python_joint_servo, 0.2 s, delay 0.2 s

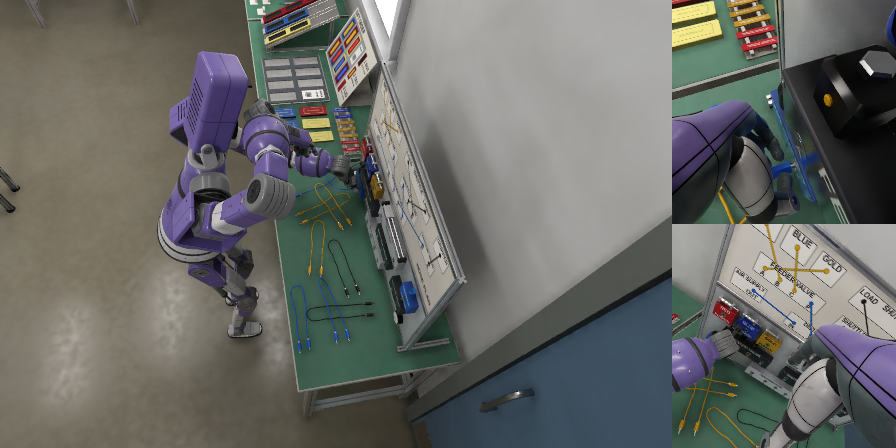R joints 157 25 -94 124 -73 84 -82, 291 6 504, 0 0 -100, 100 0 0, 72, tips 15 -12 123, 15 106 124, 6 44 74, -10 40 66. L joints 45 12 -30 74 5 -88 124, 570 151 63, 38 -39 -84, -3 -91 41, 8, tips 17 -31 106, 18 -64 108, 6 -43 74, -10 -40 66. Torso joints 526. Base. Camera 153 -886 1576, 17 50 -85, 98 -19 8
right.servo_j([2.739, 0.433, -1.642, 2.170, -1.277, 1.460, -1.431])
right.gripper.move(0.072)
right.move_thumb(0.015, -0.012, 0.123)
right.move_index(0.015, 0.106, 0.124)
right.move_middle(0.006, 0.044, 0.074)
right.move_ring(-0.010, 0.040, 0.066)
left.servo_j([0.786, 0.201, -0.519, 1.299, 0.090, -1.540, 2.157])
left.gripper.move(0.008)
left.move_thumb(0.017, -0.031, 0.106)
left.move_index(0.018, -0.064, 0.108)
left.move_middle(0.006, -0.043, 0.074)
left.move_ring(-0.010, -0.040, 0.066)
torso.move(0.526)
base.move(0.000, 0.000, 0.000)

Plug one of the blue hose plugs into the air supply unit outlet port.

right.move_index(0.016, 0.106, 0.124)
left.servo_j([0.756, 0.214, -0.516, 1.352, 0.087, -1.561, 2.163])
left.move_middle(0.006, -0.043, 0.075)
